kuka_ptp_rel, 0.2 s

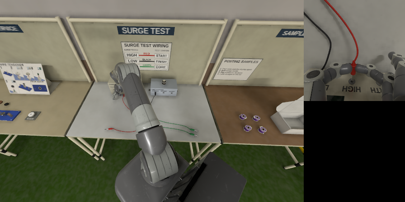R joints 24 66 8 64 -28 51 -69, 739 -261 43, 9 -9 -99, 72 70 0, 5, tips 0 -17 157, 30 95 176, 0 11 159, -30 103 173. Torso joints 880. Base. Head -45 50. Camera -5 102 895, 46 -45 -77, -71 -71 0

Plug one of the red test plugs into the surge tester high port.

PTP_REL {A1 0.01, A2 0.53, A3 0.01, A4 -1.14, A5 -0.12, A6 0.71, A7 -0.46}
GRIP(0.0)
